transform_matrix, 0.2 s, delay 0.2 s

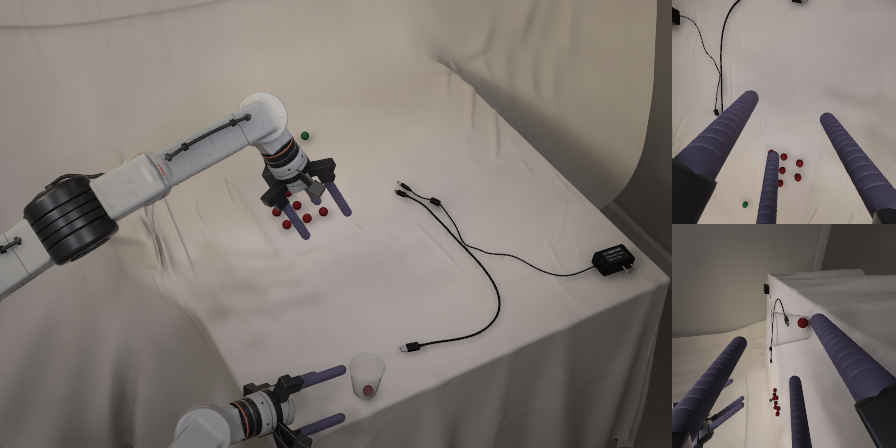R 716 368 67, 62 75 -24, 51 -62 -60, 87. L 607 672 162, 46 11 -88, -39 -87 -31, 84. Camera 939 -553 1390, -17 69 -70, 96 28 4
right matrix: 0.595 0.510 0.621 0.716 -0.248 -0.619 0.746 0.368 0.765 -0.597 -0.242 0.067; gripper: 0.087
left matrix: 0.799 -0.391 0.456 0.607 -0.486 -0.867 0.108 0.672 0.353 -0.308 -0.883 0.162; gripper: 0.084

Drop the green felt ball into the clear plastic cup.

right matrix: 0.595 0.510 0.621 0.716 -0.248 -0.619 0.746 0.368 0.764 -0.598 -0.242 0.066
left matrix: 0.871 -0.140 0.470 0.557 -0.283 -0.927 0.247 0.760 0.401 -0.348 -0.847 0.152
